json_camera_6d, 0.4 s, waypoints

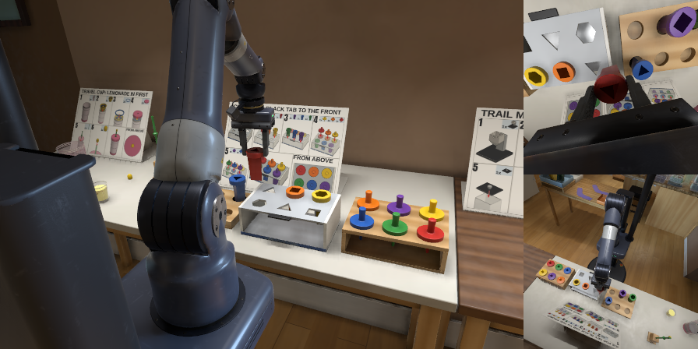R -18 -66 1043, 6 90 44, -96 -7 27, 51. Base. Camera 596, -6 -90 -43
{"arm": {"position": [-0.018, -0.066, 1.043], "rotation": [-0.277, 0.437, -0.856, -0.959, -0.071, 0.274], "gripper": 0.051}, "base": [0.000, 0.000, 0.000]}

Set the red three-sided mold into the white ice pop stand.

{"arm": {"position": [0.018, -0.049, 1.025], "rotation": [-0.402, 0.421, -0.813, -0.913, -0.121, 0.389], "gripper": 0.039}, "base": [0.000, 0.000, 0.000]}
